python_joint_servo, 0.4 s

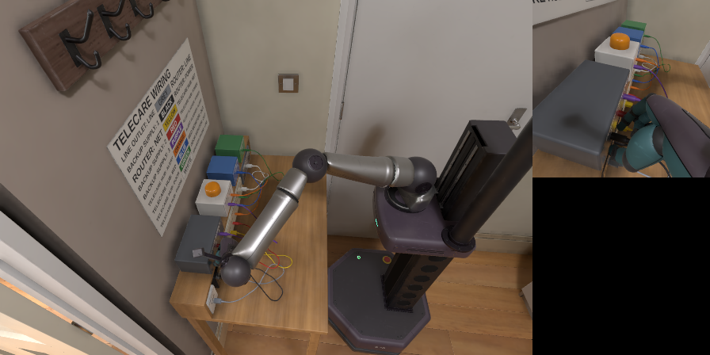R joints -13 74 56 56 84 -97 -14, 672 249 966, 50 -2 -87, -4 -100 0, 12, tips 14 28 124, 15 67 125, 6 43 69, -10 41 61, -22 40 55. Torso joints 731. Base. Camera 394 685 1845, 14 -67 -73, -99 -13 -6
arm.servo_j([-0.235, 1.292, 0.971, 0.977, 1.467, -1.690, -0.246])
arm.gripper.move(0.012)
arm.move_thumb(0.014, 0.028, 0.124)
arm.move_index(0.015, 0.067, 0.125)
arm.move_middle(0.006, 0.043, 0.069)
arm.move_ring(-0.010, 0.041, 0.061)
arm.move_little(-0.022, 0.040, 0.055)
torso.move(0.731)
base.move(0.000, 0.000, 0.000)

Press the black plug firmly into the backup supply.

arm.servo_j([-0.197, 1.180, 1.018, 1.119, 1.521, -1.760, -0.200])
arm.gripper.move(0.019)
arm.move_thumb(0.016, 0.022, 0.125)
arm.move_index(0.015, 0.072, 0.125)
arm.move_middle(0.006, 0.043, 0.071)
arm.move_ring(-0.010, 0.041, 0.064)
arm.move_little(-0.021, 0.040, 0.058)
